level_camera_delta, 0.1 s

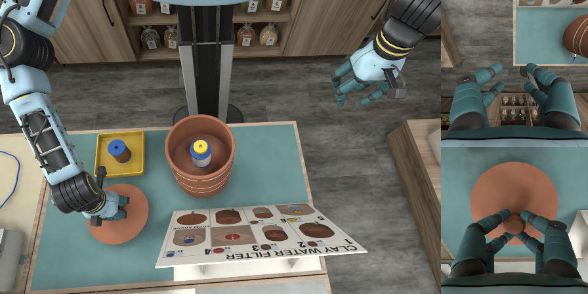R -276 746 126, 0 100 0, 100 0 7, 13, tips 21 -13 130, 19 16 130, -19 8 129, -19 -7 129. L 299 466 333, 0 100 0, -100 0 -6, 35, tips 19 25 131, 19 -26 131, -19 -26 131, -19 25 131. Base. Camera 818, 3 92 40, 100 -3 0

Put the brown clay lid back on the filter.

R500491499500500500487t497522488i501465478m501470479r501529479 L500500500500500500499i500500500m500500500r500501500 B500500500
